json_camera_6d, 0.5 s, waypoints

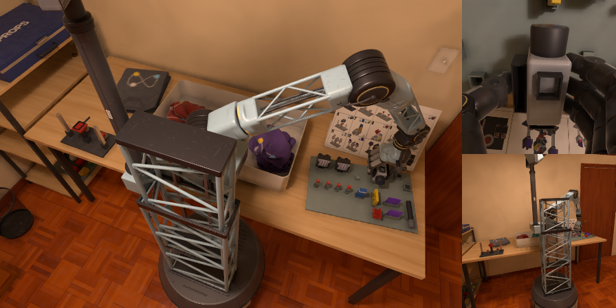R 669 71 1335, -3 60 80, -97 -21 13, 53, tips 0 -40 175, 30 36 178, 0 36 178, -30 36 178. Base. Camera 1181, 0 -61 -79
{"arm": {"position": [0.669, 0.071, 1.335], "rotation": [-0.240, 0.770, -0.592, -0.970, -0.206, 0.126], "gripper": 0.053, "thumb": [0.000, -0.040, 0.175], "index": [0.030, 0.036, 0.178], "middle": [0.000, 0.036, 0.178], "ring": [-0.030, 0.036, 0.178]}, "base": [0.000, 0.000, 0.000]}

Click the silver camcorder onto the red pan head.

{"arm": {"position": [0.658, -0.003, 1.250], "rotation": [-0.240, 0.769, -0.592, -0.970, -0.208, 0.124], "gripper": 0.038, "thumb": [0.000, -0.010, 0.167], "index": [0.030, 0.020, 0.174], "middle": [0.000, 0.019, 0.174], "ring": [-0.030, 0.019, 0.174]}, "base": [0.000, 0.000, 0.000]}
